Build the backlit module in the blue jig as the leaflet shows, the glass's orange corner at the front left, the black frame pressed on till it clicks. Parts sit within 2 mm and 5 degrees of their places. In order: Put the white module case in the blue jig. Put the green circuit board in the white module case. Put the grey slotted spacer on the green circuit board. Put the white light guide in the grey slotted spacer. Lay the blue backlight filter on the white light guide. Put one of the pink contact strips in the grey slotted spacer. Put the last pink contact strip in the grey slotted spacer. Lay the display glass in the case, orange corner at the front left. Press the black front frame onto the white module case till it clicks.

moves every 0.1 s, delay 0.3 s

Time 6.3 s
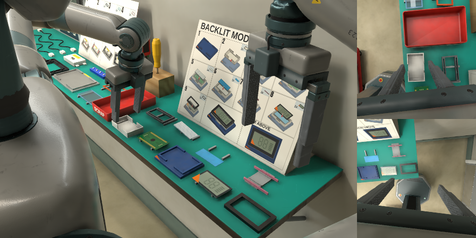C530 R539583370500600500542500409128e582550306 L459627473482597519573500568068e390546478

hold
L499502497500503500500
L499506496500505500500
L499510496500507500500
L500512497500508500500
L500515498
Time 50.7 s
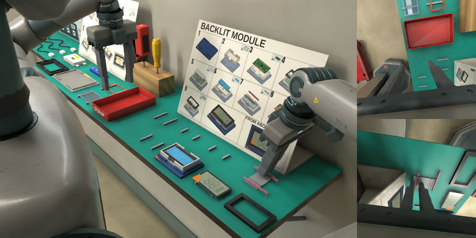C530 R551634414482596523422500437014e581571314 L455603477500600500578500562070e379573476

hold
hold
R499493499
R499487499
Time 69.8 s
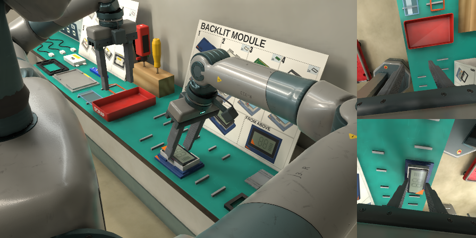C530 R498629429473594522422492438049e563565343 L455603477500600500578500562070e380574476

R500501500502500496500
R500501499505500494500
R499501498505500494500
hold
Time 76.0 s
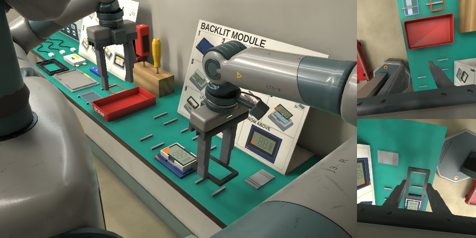C530 R515624409497599510422504438059e566549337 L455603477500600500578500562070e380573476

R475505530
R484508519
R491507509501500499500
hold
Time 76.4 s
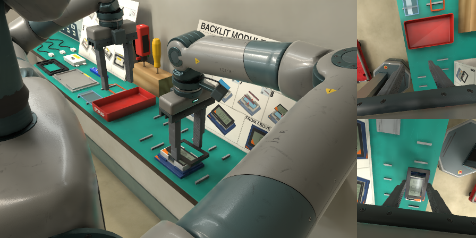C530 R502625423499600510422505438059e555549349 L455603477500600500578500562070e380573476

hold
hold
R500499499
hold
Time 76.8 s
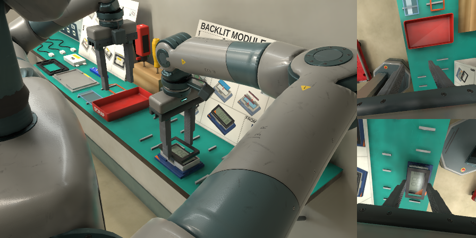C530 R498627429500599511422507438059e550550354 L455603477500600500578500562070e380573476

hold
R500501499
R500504499
R500505499
R499506498
R500504498
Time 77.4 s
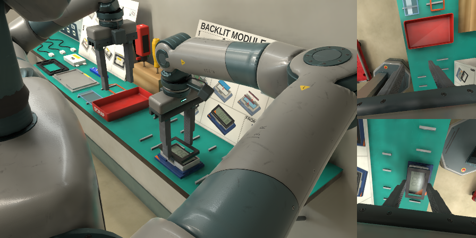C530 R498627429500599511422507438059e550550354 L455603477500600500578500562070e380573476

R500502497501499501500
R501501497503499502500
R501501497504500503500
R501501498504500503500
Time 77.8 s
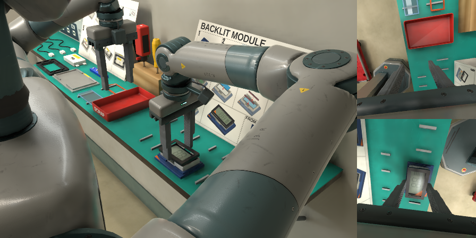C530 R498629429500599511422507438059e550552354 L455603477500600500578500562070e380573476

R501500500502500503500
R501501500499500504500
R500501500496500506500
R500502499496500505500
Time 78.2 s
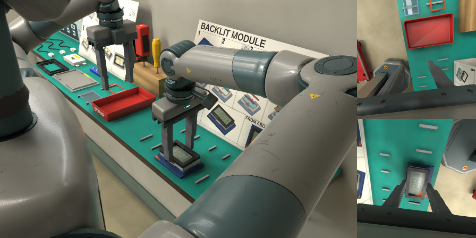C530 R499630428497599515422507437059e553553352 L455603477500600500578500562070e380573476

hold
hold
R499499499
hold
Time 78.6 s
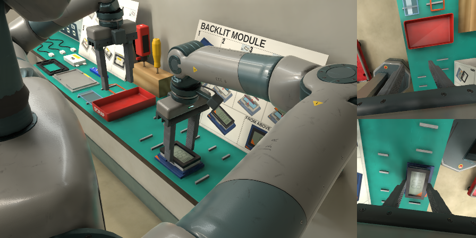C530 R499631429491599511422500437059e554556352 L455603477500600500578500562070e380573476

hold
hold
R500500499
R500501499
R500502499
R499503499
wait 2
R500502499
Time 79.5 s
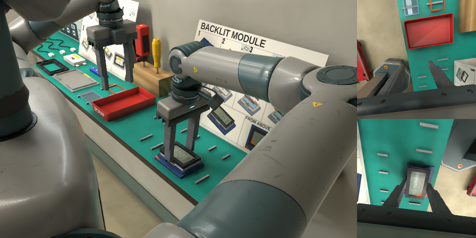C530 R499631429491599511422500437059e554556352 L455603477500600500578500562070e380573476

hold
hold
R500499499
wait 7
R500499499500500500517
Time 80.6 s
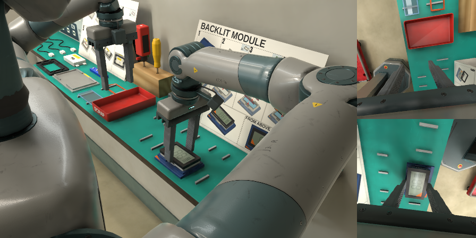C530 R499631429491599511422500437059e554556352 L455603477500600500578500562070e380573476

hold
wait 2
R499498498
R499494498
R499487499
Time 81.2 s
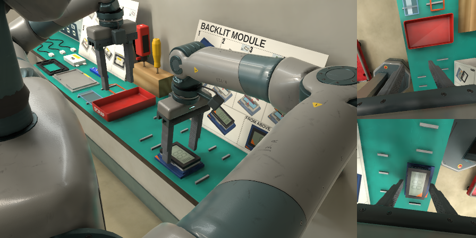C530 R499631429491599511422500437076e554557352 L455603477500600500578500562070e380573476

R499477499
R499468498
R498458497
R496452496
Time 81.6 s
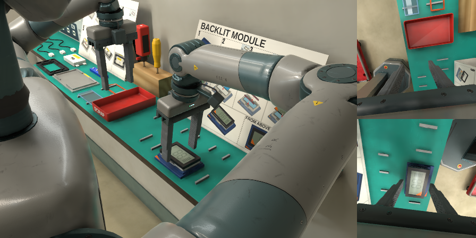C530 R499629429491599511422500437076e554556352 L455603477500600500578500562070e380573476

R494449495
R493451494
R493458493
R494468494
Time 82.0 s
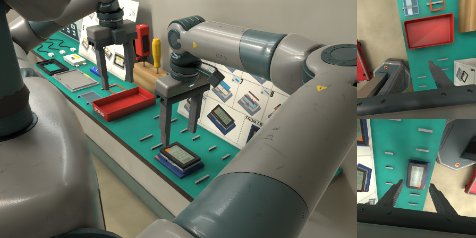C530 R498616428491599511422500437076e553549351 L455603477500600500578500562070e380573476

R496480495
hold
hold
hold
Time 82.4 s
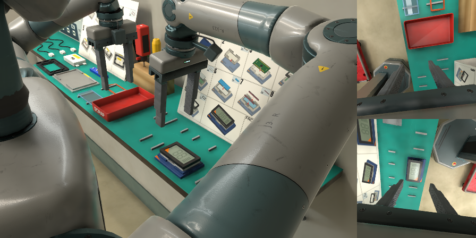C530 R496602426491599511422500437076e551540349 L455603477500600500578500562070e380573476

hold
hold
hold
hold
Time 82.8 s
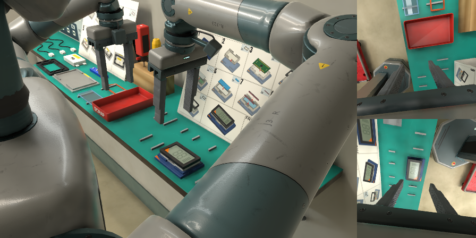C530 R496601426491599511422500437076e551539349 L455603477500600500578500562070e380573476

hold
hold
hold
hold
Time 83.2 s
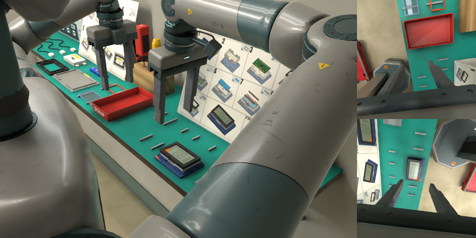C530 R496601426491599511422500437076e551539349 L455603477500600500578500562070e380573476

hold
hold
hold
hold
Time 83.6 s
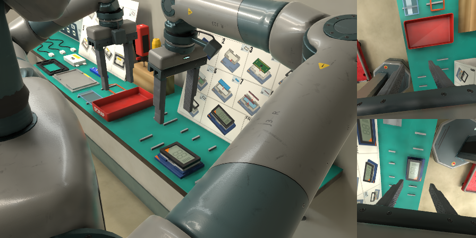C530 R496601426491599511422500437076e551539349 L455603477500600500578500562070e380573476

done
